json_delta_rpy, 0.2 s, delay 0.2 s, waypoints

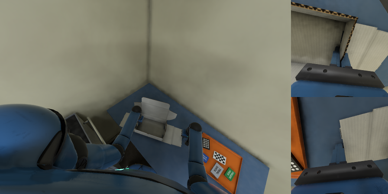R 469 -204 12, 0 5 -100, 3 100 5, 0. L 480 211 15, 1 0 -100, 3 100 0, 7. Base. Camera 100 22 893, 61 19 -77, 30 -95 0

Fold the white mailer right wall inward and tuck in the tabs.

{"right": {"position": {"x": 1.5, "y": 8.8, "z": -2.3}, "rotation": {"roll": 0.2, "pitch": 0.0, "yaw": 0.1}}, "left": {"position": {"x": -3.1, "y": 0.9, "z": -12.2}, "rotation": {"roll": -0.1, "pitch": 0.4, "yaw": 0.0}, "grip": 0.00}, "base": {"forward": 0.4, "left": 0.2, "turn_left": 0.0}}
